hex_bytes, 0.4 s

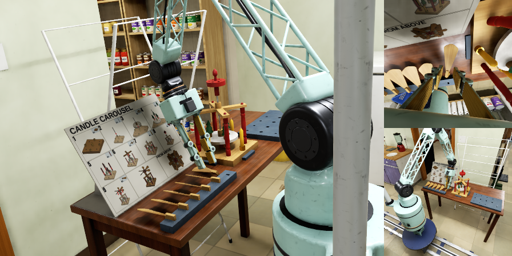R -12 521 1229, 31 92 -26, 79 -9 61, 36. Base. Camera 579, -3 31 95, 99 11 0

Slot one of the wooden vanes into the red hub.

7FA7F38F4800800800CB1800800800
